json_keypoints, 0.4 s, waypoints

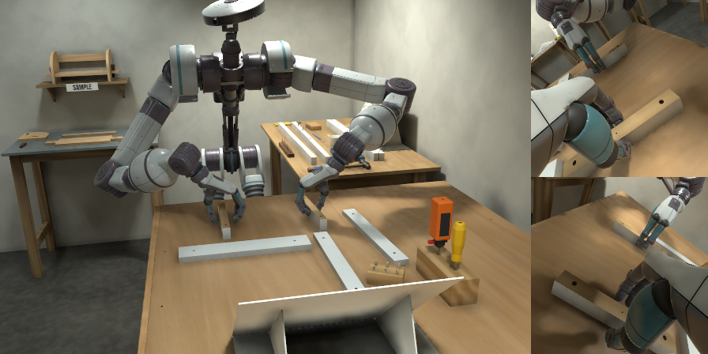R 539 -93 828, 0 1 -100, 0 100 1, 50, tips 22 22 153, 30 93 155, 6 93 154. L 544 215 827, 1 -3 -100, 1 100 -3, 19, tips 24 -38 153, 30 -78 155, 7 -77 154. Base. Camera 2153 -198 1496, -94 15 -31, 16 99 -3
{"right": {"points": [539.4, -93.4, 947.9, 539.5, -127.7, 827.7, 539.5, -57.4, 828.2], "thumb": [21.8, 22.4, 152.8], "index": [29.7, 93.2, 154.5], "middle": [5.8, 92.9, 154.2]}, "left": {"points": [543.5, 218.5, 947.3, 544.3, 234.8, 826.8, 544.0, 195.9, 827.8], "thumb": [24.2, -38.4, 153.1], "index": [30.1, -78.4, 154.8], "middle": [6.8, -77.1, 153.6]}, "base": [0.0, 0.0, 0.000]}

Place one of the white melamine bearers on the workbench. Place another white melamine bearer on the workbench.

{"right": {"points": [539.5, -93.4, 947.9, 539.5, -127.2, 827.7, 539.5, -57.9, 828.1], "thumb": [21.9, 22.4, 152.8], "index": [29.6, 92.5, 154.5], "middle": [5.8, 92.8, 154.4]}, "left": {"points": [543.5, 218.8, 947.1, 544.4, 237.7, 826.6, 544.1, 193.0, 827.8], "thumb": [24.3, -34.2, 152.3], "index": [29.3, -83.1, 154.4], "middle": [6.8, -81.1, 153.3]}, "base": [-0.1, -0.2, 0.000]}
